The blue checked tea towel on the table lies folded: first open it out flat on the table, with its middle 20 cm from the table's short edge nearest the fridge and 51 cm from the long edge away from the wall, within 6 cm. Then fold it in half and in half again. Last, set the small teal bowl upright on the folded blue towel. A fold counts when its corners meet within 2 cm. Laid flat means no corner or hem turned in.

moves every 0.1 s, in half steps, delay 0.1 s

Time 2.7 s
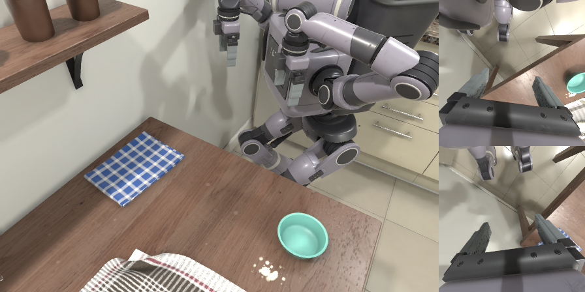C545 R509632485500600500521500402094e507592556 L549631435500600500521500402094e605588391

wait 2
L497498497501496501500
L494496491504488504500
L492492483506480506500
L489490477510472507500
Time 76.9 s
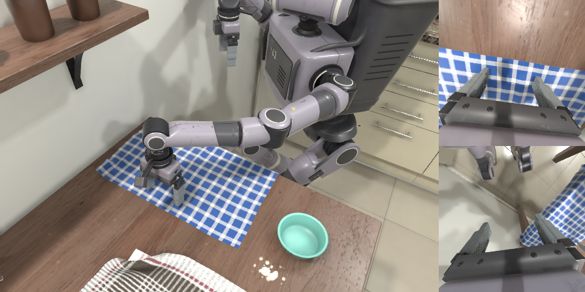C545 R509632485500600500521500402094e507592556 L462678381497600496416500554094e534632398

L500510500
L500512500
L500512500
L501512501
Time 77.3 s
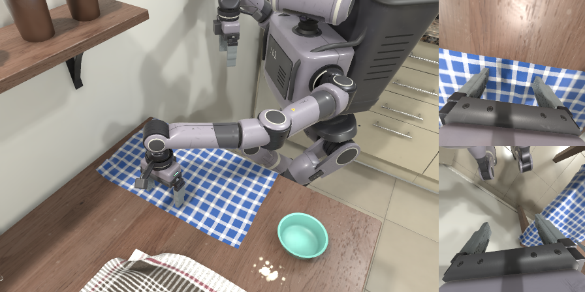C545 R509632485500600500521500402094e507592556 L462680381497600496416500554094e534633397

L500512500
L500512500
L500500500
hold
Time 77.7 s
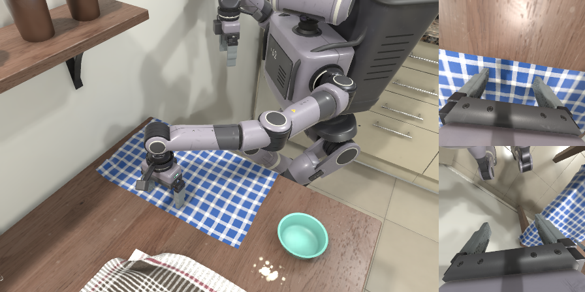C545 R509632485500600500521500402094e507592556 L463682381497600496416499554094e535634397

hold
hold
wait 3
L500502500499498499500
L500506500
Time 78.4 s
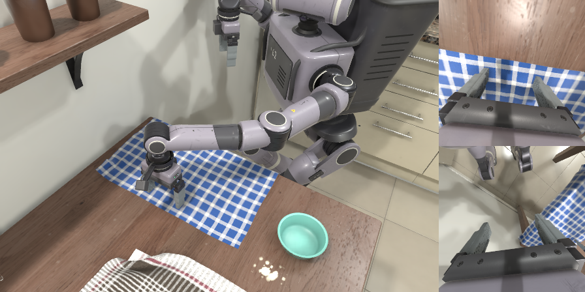C545 R509632485500600500521500402094e507592556 L463681381497600496416500554094e535634397

L499508496499500501500
L496508490497500503500
L492508477493500504500
L486506463487498507500
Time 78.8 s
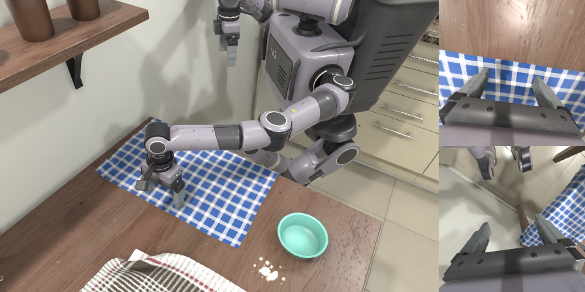C545 R509632485500600500521500402094e507592556 L462682381496600495416499554094e535634397

L485506453482498510500
L483508452479500510500
L483508452479500510500
L482508450479498510500
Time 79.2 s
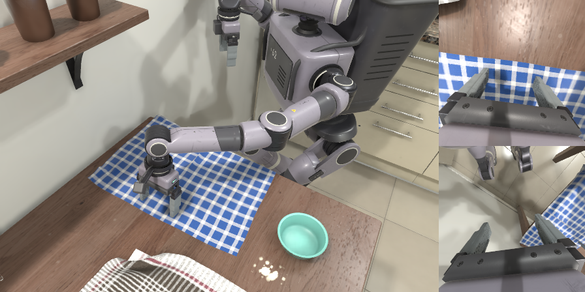C545 R509632485500600500521500402094e507592556 L459681373488598485416498554094e535634396

L488508459483498508500
L493510476489500506500
L499510487
hold
